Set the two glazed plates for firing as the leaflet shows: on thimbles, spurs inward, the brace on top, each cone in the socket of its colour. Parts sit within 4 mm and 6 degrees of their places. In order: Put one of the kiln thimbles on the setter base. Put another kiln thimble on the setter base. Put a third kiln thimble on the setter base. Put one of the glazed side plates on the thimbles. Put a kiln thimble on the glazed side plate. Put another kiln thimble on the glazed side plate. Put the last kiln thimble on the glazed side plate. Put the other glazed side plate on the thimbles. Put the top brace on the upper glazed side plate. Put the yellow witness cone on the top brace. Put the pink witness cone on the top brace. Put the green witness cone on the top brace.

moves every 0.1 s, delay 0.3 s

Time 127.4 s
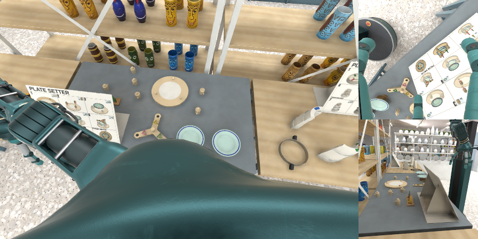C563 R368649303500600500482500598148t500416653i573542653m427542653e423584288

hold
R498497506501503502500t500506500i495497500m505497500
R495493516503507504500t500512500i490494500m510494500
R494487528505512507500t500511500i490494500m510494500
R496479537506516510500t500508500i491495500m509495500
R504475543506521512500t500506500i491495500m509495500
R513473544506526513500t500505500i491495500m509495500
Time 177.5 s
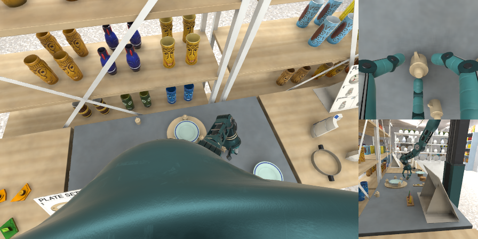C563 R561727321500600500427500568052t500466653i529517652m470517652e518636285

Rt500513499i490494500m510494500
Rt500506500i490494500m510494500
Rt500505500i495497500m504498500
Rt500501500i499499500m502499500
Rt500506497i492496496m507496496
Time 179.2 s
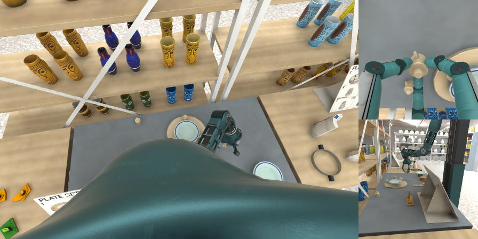C563 R553706322500600500404500528025t500480651i518510652m481511651e505644268

R456499505501461501500
R456499505500462501500
R456500505500462501500
R455501506501461501500
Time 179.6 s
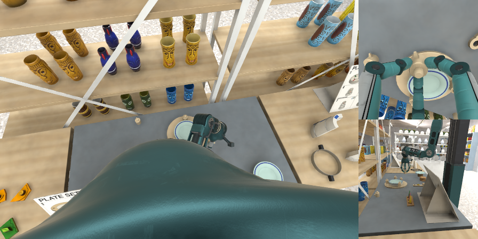C563 R535702323501600499404501472025t500480651i518510652m481511651e497647256

R452501507501462501500
R450500507500463501500
R452500508500467501500
R456500508500472501500
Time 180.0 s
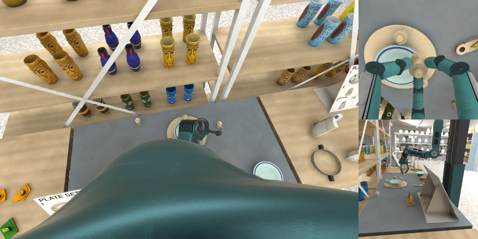C563 R516702326501600500434500425025t500480651i518510652m481511651e495647247

R463501506500479501500
R472501503500486502500
R485501501500493502500
R495500501
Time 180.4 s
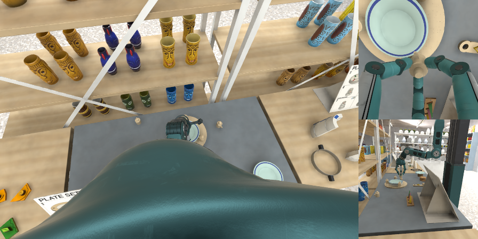C563 R496702329501600500477500403025t500480651i518510652m481511651e495647246

hold
hold
R500507500500501501500
R501515500500502501500
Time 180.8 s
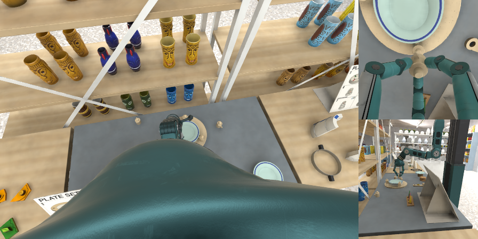C563 R489702329500600500490500400025t500480651i518510652m481511651e495647246

R501520499
R501520499
R501517499
R501515500
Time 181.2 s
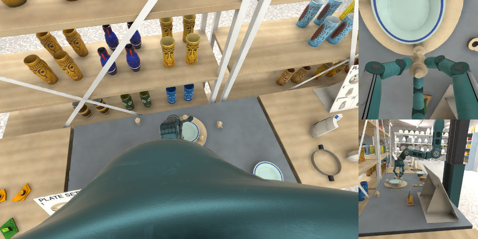C563 R489705330499600500489500401025t500480651i518510652m481511651e495647247

R500511500
R500508500
R500505500
R500502500i481490490
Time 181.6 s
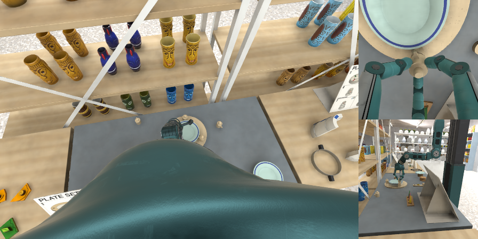C563 R489713329499600500488500401025t500480651i518510652m481511651e495647247

hold
hold
R500501500t500507497i490495496m510495496
Rt500499500i499500500m501500500
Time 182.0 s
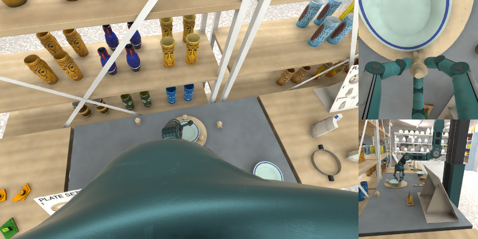C563 R489715330499600500488500401025t500480651i518510652m481511651e495648247

R500501499i501500500m499500500
Rt500499500i501501500m499501500
Rt500498500i501501500m499501500
R500498500t500497500i502501500m498501500
R500488500t500490500i508504500m492504500
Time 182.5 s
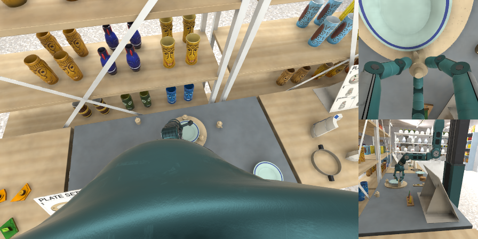C563 R489715329499600500488500401028t500478652i519511652m480512652e495647247

R499475500500501500500t500490500i509505500m492505500
R499462500500504500500
R501452500500507500500
R506443503500510500500
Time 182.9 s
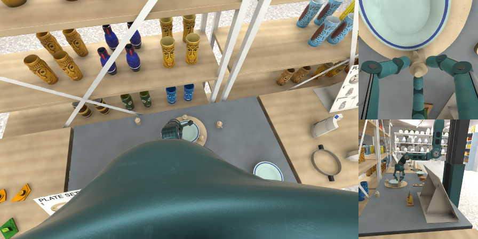C563 R489713329499600500488500401036t500473652i522513652m477513652e495647246

R514440506499513499500
R527444511499515499500
R540453515499516499500
R552472521499517500500
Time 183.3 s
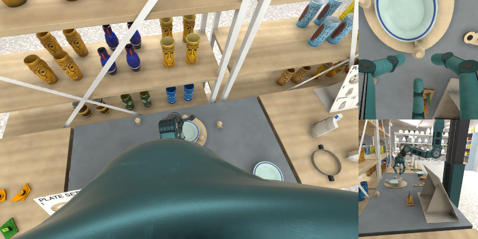C563 R490694330499600501479501402051t500466652i529517652m471517652e495647247

R559490526499518500500
R563499528499518500500
R565500529500518499500
R566500527500517499500
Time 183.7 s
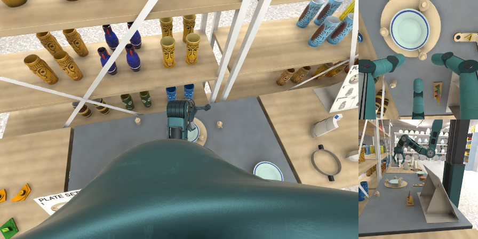C563 R505674336499600501457500410051t500466652i529517652m471517652e495647261

R564501525500516499500
R559500523500513499500
R551499521501511499500
R540498517501508499500
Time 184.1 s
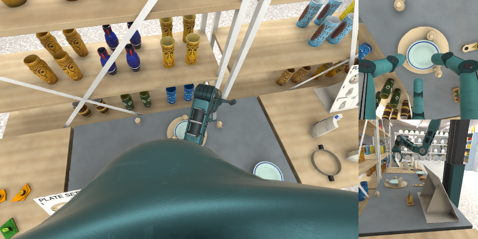C563 R532674347499600500435499424051t500466652i529517652m471517652e503642276

R529499512500505499500
R516499506
R505499502501501499500
R500500500
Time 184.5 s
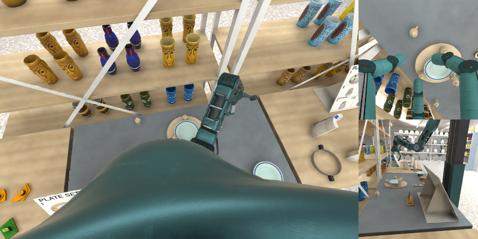C563 R553674356499600500424499435051t500466652i529517652m471517652e514635288

hold
hold
R500504500
R500509500e499508500
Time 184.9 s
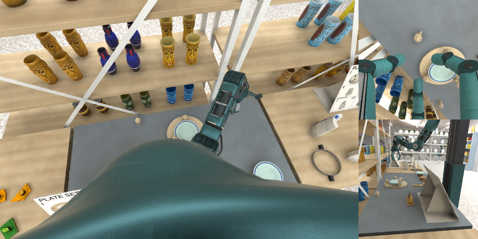C563 R558674358499600500422499437051t500466652i529517652m471517652e516633290

R500516500e500516500
R500521500e500521500
R500525500e499522499
R500525500e499522499
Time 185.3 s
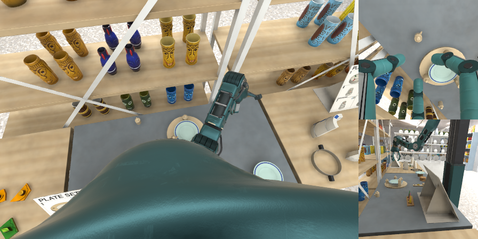C563 R558675358499600500422500437051t500466652i529517652m471517652e516634289

R500523500e500521500
R500520500e500521500
R500520500e500521500
R500521500e500521500
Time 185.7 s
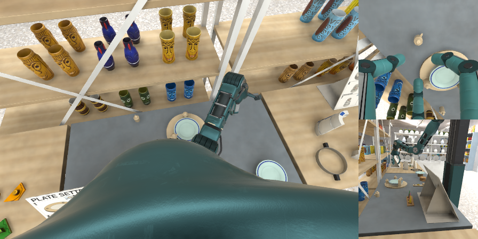C563 R558676358499600500422500437051t500466652i529517652m471517652e516634289

R500522500e500521500
R500521500e500521500
R500520500e500521500
R500519500e500521500
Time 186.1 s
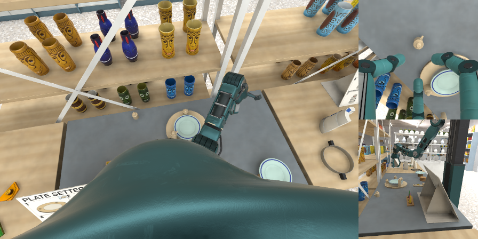C563 R558676358499600500422500437051t500466652i529517652m471517652e516634289

R500521500e500521500
R500520500e500521500
R499521500e500521500
R499519500e500521500
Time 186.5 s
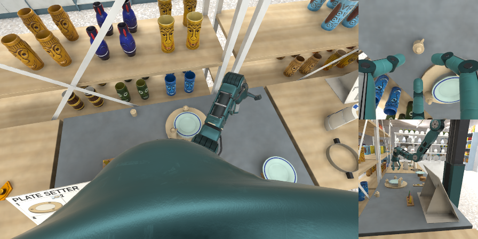C563 R558676358499600500422500437051t500466652i529517652m471517652e516634289

R500514500e500520501
R500507500
hold
hold
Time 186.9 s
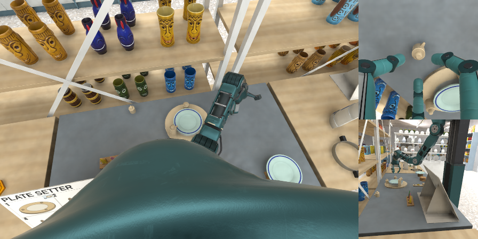C563 R558676358499600500422500437051t500466652i529517652m471517652e515634289

hold
hold
R500509499500503499500
R500518499500505499500
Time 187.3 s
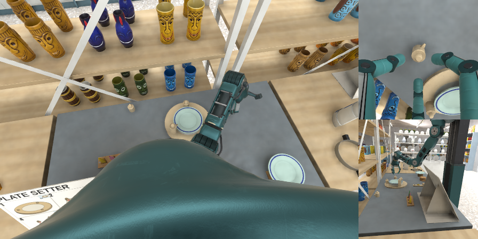C563 R558674358499600500422500437051t500466652i529517652m471517652e516634290

R499524499500505500500
R499524499500503500500
R498521499
R499516500
